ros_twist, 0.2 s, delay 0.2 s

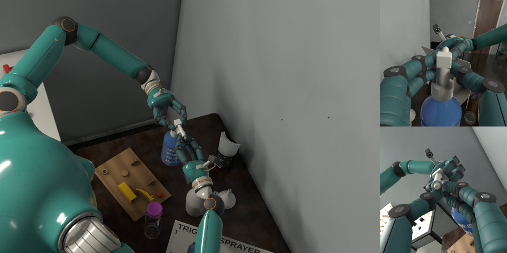R 465 -75 1039, 28 96 4, 79 -20 -57, 0, tips 0 -9 145, 12 7 146, -12 8 146. L 482 -21 1044, -18 -98 4, -98 18 0, 13, tips 0 15 145, 12 -15 147, -12 -14 146. Base. Camera -138 -643 2300, 42 39 -82, 78 -62 11

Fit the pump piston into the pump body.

right_twist: {linear: {x: 0.000, y: 0.008, z: 0.002}, angular: {x: 0.00, y: 0.00, z: 0.00}}
right_gripper: {position: 0.000}
right_thumb: {thumb_x: 0.000, thumb_y: 0.000, thumb_z: 0.000}
right_index: {index_x: 0.000, index_y: 0.000, index_z: 0.000}
right_middle: {middle_x: 0.000, middle_y: 0.000, middle_z: 0.000}
left_twist: {linear: {x: 0.000, y: 0.000, z: 0.000}, angular: {x: 0.00, y: 0.00, z: 0.00}}
left_gripper: {position: 0.000}
left_thumb: {thumb_x: 0.000, thumb_y: 0.000, thumb_z: 0.000}
left_index: {index_x: 0.000, index_y: 0.000, index_z: 0.000}
left_middle: {middle_x: 0.000, middle_y: 0.000, middle_z: 0.000}
cmd_vel: {linear: {x: 0.000, y: 0.000}, angular: {z: 0.00}}
